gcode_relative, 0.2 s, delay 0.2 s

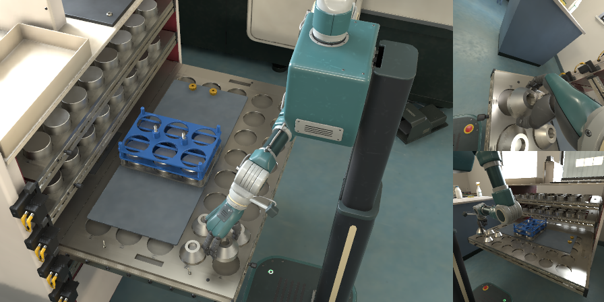R 227 158 75, 0 1 -100, 54 84 1, 68, tips 14 5 125, 24 88 126, 6 87 125, -10 42 56, -22 42 51. Base. Camera -23 999 1394, 19 -66 -73, -96 -29 1

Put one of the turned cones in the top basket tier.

G91 G1 X23.8 Y-35.3 Z23.5 A0.2 B0.0 C-2.6 S52.8
